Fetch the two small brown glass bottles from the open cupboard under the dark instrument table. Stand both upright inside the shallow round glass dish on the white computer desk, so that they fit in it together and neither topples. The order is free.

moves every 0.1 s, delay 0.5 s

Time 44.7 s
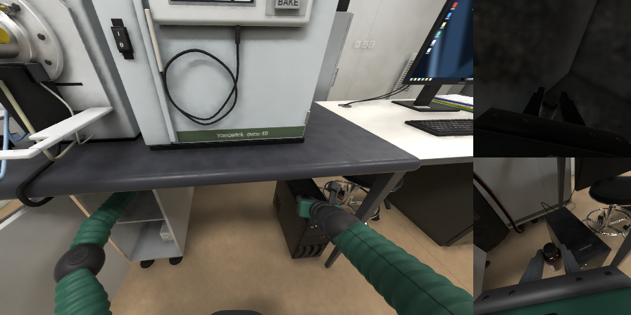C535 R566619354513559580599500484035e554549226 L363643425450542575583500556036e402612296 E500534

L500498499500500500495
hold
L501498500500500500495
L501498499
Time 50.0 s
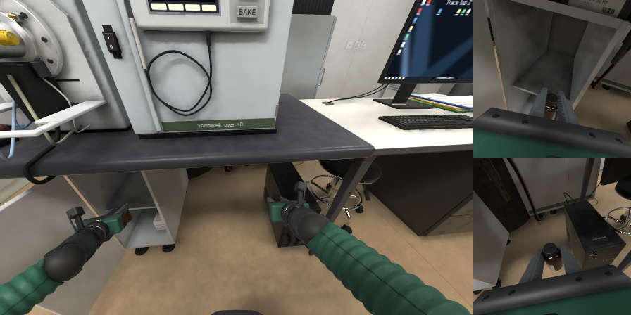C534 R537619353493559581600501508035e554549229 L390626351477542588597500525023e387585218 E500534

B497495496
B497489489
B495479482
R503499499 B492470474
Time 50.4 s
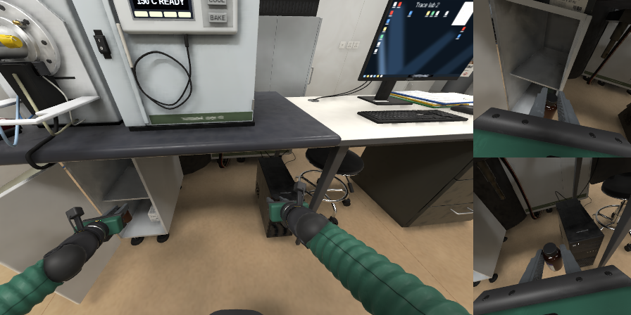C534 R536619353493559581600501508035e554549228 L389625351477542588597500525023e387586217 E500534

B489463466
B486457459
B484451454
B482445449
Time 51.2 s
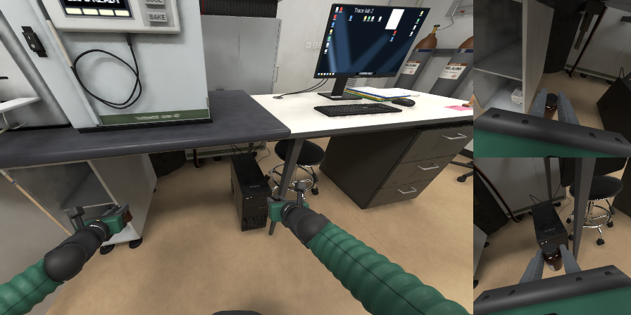C535 R537619353493559581600500508035e556549227 L391626351477542588597500525023e389585216 E500534

B479437441
B480439443
B481442446
B482446450
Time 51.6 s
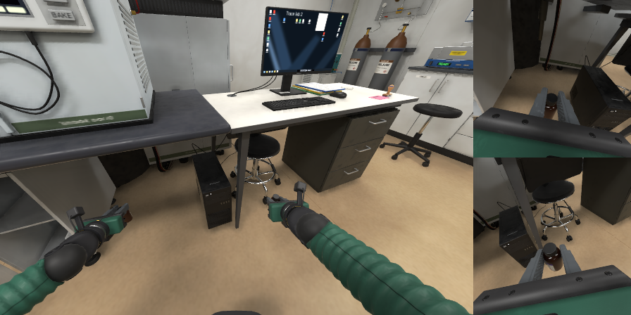C535 R537619353493559581600500508035e552549229 L390626351477542588597500525023e385585214 E500534

B484452455
B487458461
B489465468
B492473475
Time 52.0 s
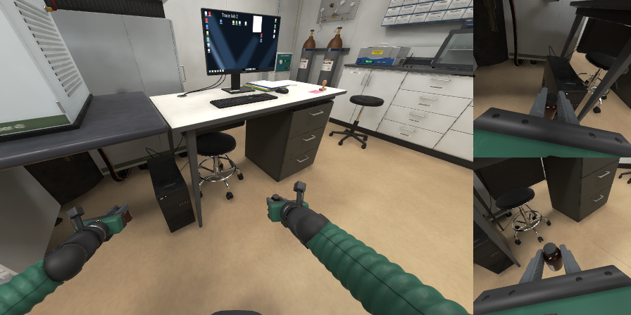C535 R536619353493559581600500508035e552549229 L390626351477542588597500525023e385586214 E500534

B495481483
B497490491
hold
hold
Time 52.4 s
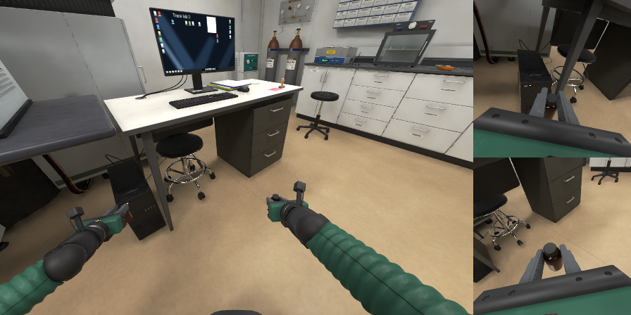C534 R536619353493559581600500509035e553549228 L389626351477542588597500525023e386586215 E500534

hold
hold
hold
hold
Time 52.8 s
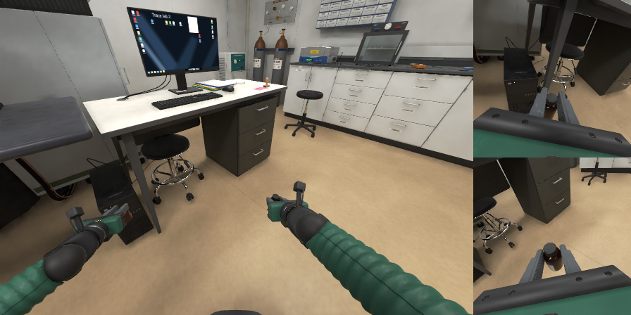C534 R536619353493559581600500508035e554549227 L389626351477542588597500525023e387586216 E500534

R501495499e500497500 L500495499e500497500
R501492499e500493500 L500491499e500493500
R501488500e500489500 L501487500e500490500
R500486500e500487501 L501485500e500487500
R501482499e500483500 L501482499e500484500
R501479499e500480500 L501479499e500480500
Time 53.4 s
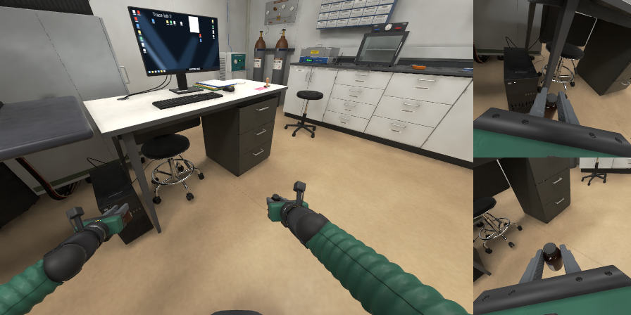C534 R536619353493559581600500508035e555549227 L390626351477542588597500525023e388586216 E500534

R501476499e500479500 L500476499e501478500
R501474500e502479499 L500473500e502476499
R501472500e503480499 L501471500e503475499
R500476499e502480499 L501474499e502478500
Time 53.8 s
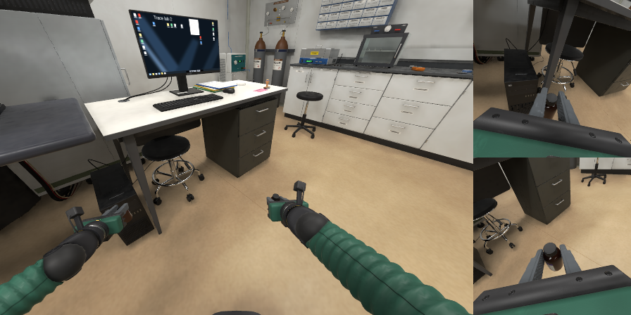C534 R536619353493559581600500508035e555549227 L390626351477542588597500525023e388586216 E500534

R501479499e500480500 L501478499e500480500
R501479499e499479500 L501479500e499481500
R501478500e499479500 L501478500e499480500
R500478500e500479500 L501477499e500479500
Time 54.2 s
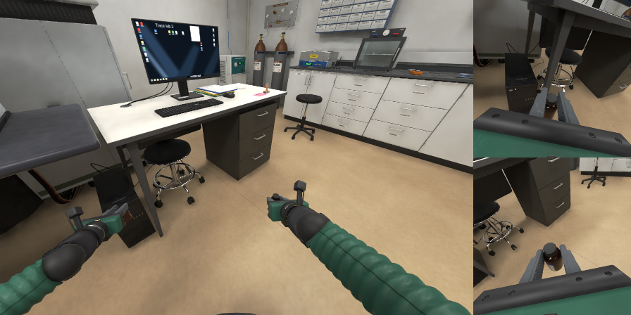C534 R537618353493559581600500508035e556549227 L390625351477542588597500525023e389585216 E500534

R500478499e501479500 L501476499e501479499
R501478499e500479500 L501477499e500480500
R501477499e500479500 L500477499e500479500
R501478500e499479500 L501478500e499480500
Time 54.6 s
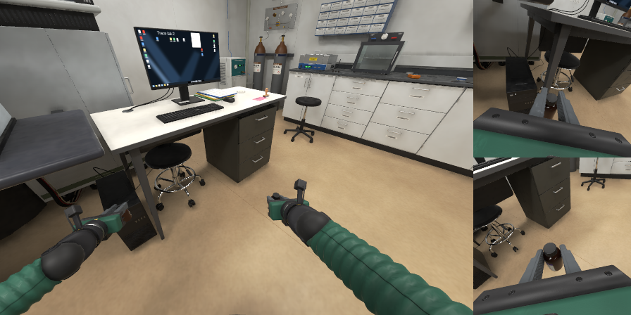C534 R537617353493559581600500508035e556549227 L390624351477542588597500525023e389584216 E500534

R501479499e499479500 L501478500e499480500
R501478499e500479500 L501477499e500479500
R501477499e500479500 L501477499e500479500
R501476500e501479500 L501476499e500479500
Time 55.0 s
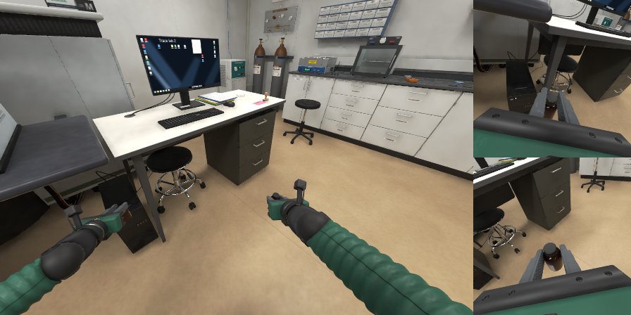C534 R537617353493559581600500508035e556550227 L390624351477542588597500525023e389584215 E500534

R501477500e500479500 L500476500e500479500
R500478499e499479500 L500477499e500479500
R500479499e499479500 L501478499e499480500
R501477499e500479500 L501477499e500479500
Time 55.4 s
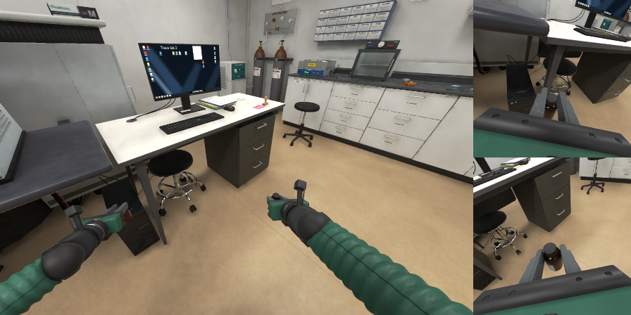C534 R537617353493559581600500508035e556549227 L390624351477542588597500525023e389584215 E500534

R501478499e500479500 L501477500e500479500
R501479499e500479500 L501478499e499480500
R501478500e500479500 L501477499e500479500
R501477499e500479500 L500477499e500479500
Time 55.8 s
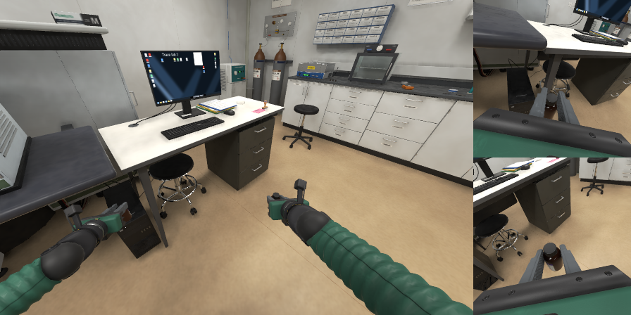C534 R537617353493559581600500508035e556549227 L390624351477542588597500525023e389584215 E500534

R501477499e500479500 L500477499e500479500
R501477499e500479500 L501477500e500479500
R501477499e500479500 L501476500e500479500
R501478499e500479500 L501477499e500479500
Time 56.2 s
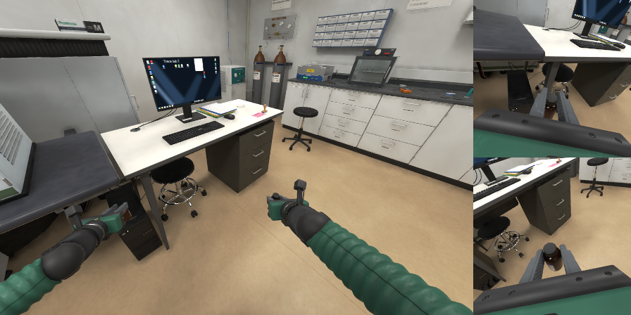C534 R536617353493559581600500508035e556549227 L390624351477542588597500525023e389585215 E500534

R501478499e499479501 L501478499e499480500
R501478500e499479500 L501477499e500480500
R501477500e500480500 L501476499e501479500
R501478499e501480500 L501477499e501479500
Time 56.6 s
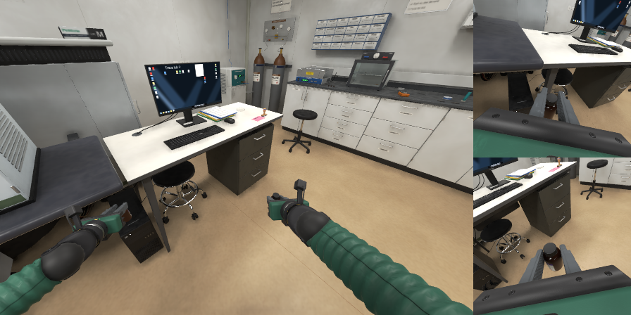C534 R537617353493559581600500508035e556549227 L390624351477542588597500525023e389584215 E500534

R501479499e500479500 L501478499e499480500
R501478499e499479500 L501478499e499480500
R501478499e500479500 L501478499e499480500
R501478499e500479500 L501478499e499480500
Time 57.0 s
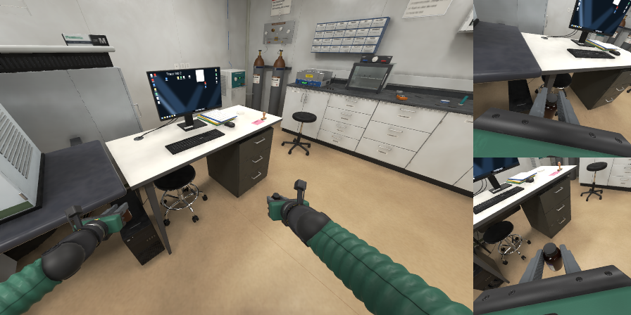C534 R537617353493559581600500508035e556549227 L390624351477542588597500525023e389585216 E500534

R501481499e498479501 L501480499e498481501
R501484499e496479502 L500483499e497484501
R501487499e498485501 L500487499e498488501
R501490499e500491500 L501490499e499492500
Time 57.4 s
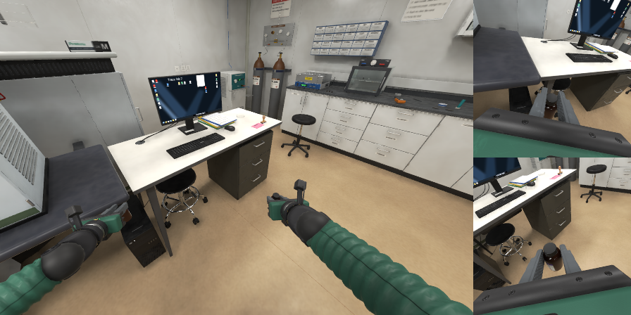C534 R537617353493559581600500508035e556549227 L390624351477542588597500525023e389584215 E500534

R501494499e500496500 Le500496500
hold
hold
hold
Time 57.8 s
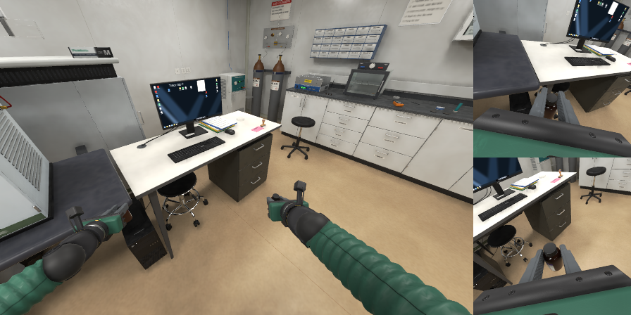C534 R537619353493559581600500508035e555549227 L390626351477542588597500525023e389586216 E500534

B501499500
B503497501
L501497500 B506494502
B508492504
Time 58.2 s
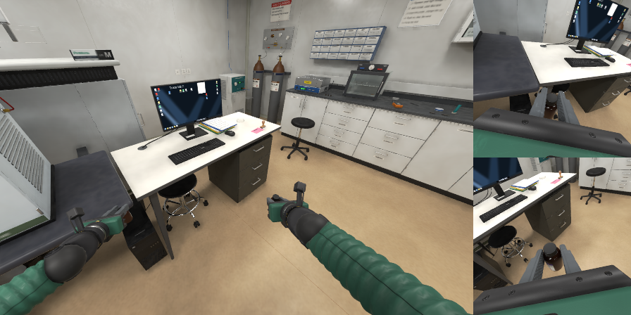C534 R537619353493559581600500508035e555549227 L390626351477542588597500525023e388586216 E500534

B510489505
B513487505
B516485506
B518483508
